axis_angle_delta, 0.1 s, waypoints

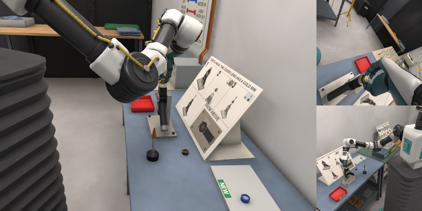R 480 -356 216, 10 -3 -99, 47 88 2, 15, tips 16 31 124, 24 62 125, 6 60 125, -10 43 56, -22 42 51. Base. Camera -329 -638 507, 84 31 -43, 37 -93 6

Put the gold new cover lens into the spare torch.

position: -0.2 0.0 -0.4; rotation: -0.30 -0.96 0.00 2.2; gripper: 0.1; thumb: 0.2 1.3 -0.4; index: -0.2 -0.9 -0.3; middle: 0.0 -0.4 -0.2; ring: 0.0 0.0 0.0; little: 0.0 0.0 0.0
base: 0.0 0.0 0.0
